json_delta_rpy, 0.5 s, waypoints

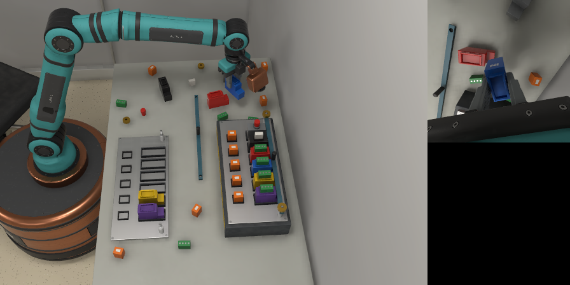R 825 -105 120, 0 0 -100, 88 47 0, 29. Camera 549 -1245 1338, 10 58 -81, 98 -17 0

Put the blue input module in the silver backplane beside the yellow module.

{"arm": {"position": {"x": -149.3, "y": -142.3, "z": 23.0}, "rotation": {"roll": 0.3, "pitch": 0.1, "yaw": 23.7}, "grip": 0.18}}
